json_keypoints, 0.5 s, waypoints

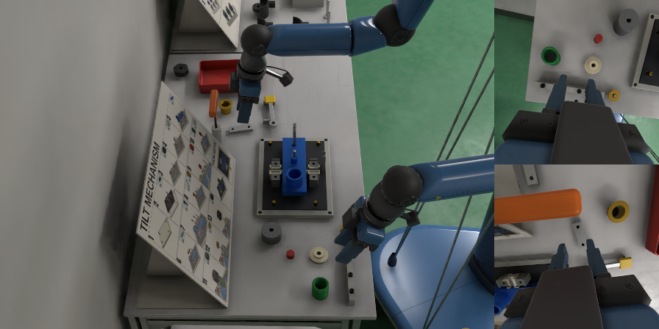R 548 -351 72, 17 -6 -98, -35 -94 0, 34. L 523 128 81, 39 -18 -90, -42 -91 0, 35. Base. Camera 999 860 1286, -24 -63 -74, -92 39 -4
{"right": {"points": [527.3, -344.3, 189.8, 557.6, -326.0, 71.9, 538.8, -376.9, 71.7]}, "left": {"points": [477.0, 149.8, 189.8, 511.9, 103.2, 81.4, 535.0, 152.7, 81.4]}, "base": [0.0, 0.0, 0.000]}

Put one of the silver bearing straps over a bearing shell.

{"right": {"points": [523.3, -355.6, 154.2, 553.3, -335.1, 36.7, 540.0, -387.7, 36.6]}, "left": {"points": [477.4, 149.9, 189.8, 512.2, 103.4, 81.3, 535.3, 152.9, 81.2]}, "base": [0.1, -0.1, 0.000]}
